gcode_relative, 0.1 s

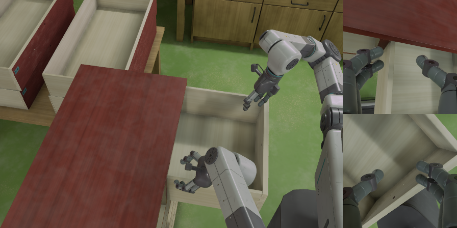R 346 -338 1118, 23 4 -97, -67 -72 -19, 50, tips 0 -34 145, 12 33 147, -12 33 147. L 551 -28 1101, 64 -26 -72, 0 -94 34, 50, tips 0 34 146, 12 -33 147, -12 -33 147. Camera 497 510 2077, 10 -61 -78, -98 -18 1

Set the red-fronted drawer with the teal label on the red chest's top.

T1 G91 G1 X8.4 Y-13.0 Z-1.5 A-0.3 B-2.4 C5.2 S50.2
T2 G91 G1 X0.0 Y-0.1 Z0.0 A0.0 B0.0 C0.0 S50.3
